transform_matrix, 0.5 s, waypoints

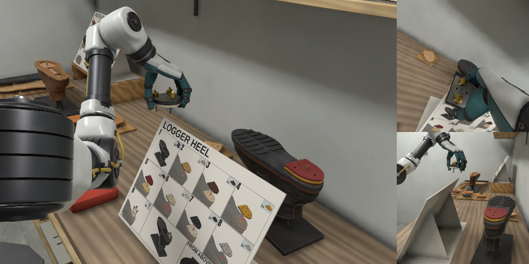R 566 -346 318, 0 -1 -100, 34 -94 1, 59, tips 14 9 124, 22 84 125, 4 81 126, -13 84 122, -28 77 109. Base. Camera -297 -311 658, 89 -13 -44, -12 -99 4
matrix: 0.939 0.343 0.001 0.566 0.343 -0.939 -0.007 -0.346 -0.001 0.007 -1.000 0.318; gripper: 0.059; thumb: 0.014 0.009 0.124; index: 0.022 0.084 0.125; middle: 0.004 0.081 0.126; ring: -0.013 0.084 0.122; little: -0.028 0.077 0.109
base: 0.000 0.000 0.000

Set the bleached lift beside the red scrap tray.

matrix: 0.933 0.359 0.006 0.601 0.359 -0.933 -0.007 -0.256 0.004 0.009 -1.000 0.298; gripper: 0.044; thumb: 0.014 0.014 0.124; index: 0.021 0.081 0.125; middle: 0.004 0.078 0.125; ring: -0.013 0.083 0.121; little: -0.027 0.077 0.109
